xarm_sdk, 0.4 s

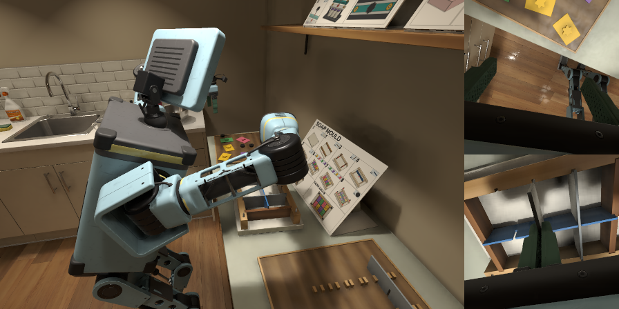R 493 -38 141, -1 0 -100, -24 -97 0, 3. L 397 447 281, 0 0 -100, 0 -100 0, 110. Base. Camera 117 -729 674, 26 83 -49, 94 -33 -4
right.set_servo_cartesian([492.7, -38.1, 141.4, -180.0, 0.4, -13.8])
right.set_gripper_position(22)
left.set_servo_cartesian([396.6, 446.8, 280.6, -180.0, 0.0, 0.0])
left.set_gripper_position(850)
base.move(0.0, 0.0, 0.0)

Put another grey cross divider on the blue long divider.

right.set_servo_cartesian([493.3, -37.7, 135.4, -180.0, 0.4, -13.8])
right.set_gripper_position(0)
left.set_servo_cartesian([396.5, 446.9, 280.6, -180.0, 0.0, 0.0])
base.move(0.1, 0.0, 0.0)
